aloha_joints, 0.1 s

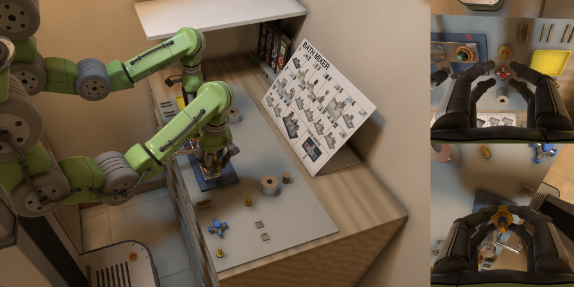R joints -18 -1 43 72 117 152 -68, 491 -60 125, 0 0 -100, -93 -38 0, 14, tips 19 -13 144, 18 17 145, -18 15 145, -18 -16 145. L joints 3 -12 67 53 52 -138 -40, 505 218 125, 0 0 -100, -1 100 0, 23, tips 19 19 147, 18 -20 147, -18 -20 147, -18 20 147. Torso joints 846. Base. Camera 280 -682 896, 22 66 -72, 95 -32 0
[0.046, -0.217, 1.165, 0.932, 0.908, -2.401, -0.701, 0.19, 0.019, 0.019, 0.147, 0.018, -0.020, 0.147, -0.018, -0.020, 0.147, -0.018, 0.020, 0.147, -0.321, -0.011, 0.753, 1.256, 2.034, 2.657, -1.178, 0.11, 0.019, -0.013, 0.144, 0.018, 0.017, 0.145, -0.018, 0.015, 0.145, -0.018, -0.016, 0.145, 0.846, 0.000, 0.000, 0.000]

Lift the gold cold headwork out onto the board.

[0.046, -0.219, 1.166, 0.933, 0.908, -2.402, -0.701, 0.19, 0.019, 0.020, 0.147, 0.018, -0.020, 0.146, -0.018, -0.020, 0.147, -0.018, 0.020, 0.146, -0.282, 0.031, 0.614, 1.358, 2.027, 2.667, -0.736, 0.00, 0.018, 0.016, 0.126, 0.019, -0.028, 0.112, -0.017, -0.029, 0.113, -0.017, 0.030, 0.112, 0.846, 0.000, 0.000, 0.000]
